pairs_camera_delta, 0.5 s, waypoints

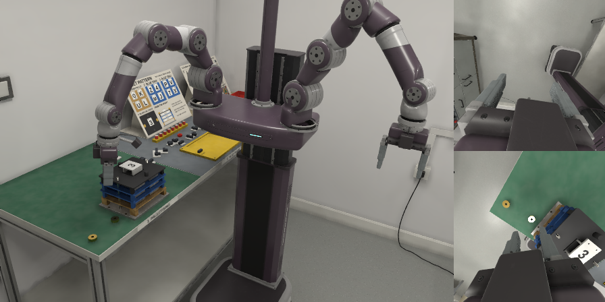R -391 88 1262, -14 91 40, -32 -42 85, 42. L 489 48 1093, -4 90 43, -88 -24 42, 94. Base. Camera 817, 4 -90 -43

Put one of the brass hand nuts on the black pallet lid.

R: position x=-29 y=+55 z=-50 rotation rx=+3.6 ry=-26.6 rz=-17.0 | L: position x=+0 y=+0 z=+0 | base forward=+0 left=+0 turn_left=+0.0
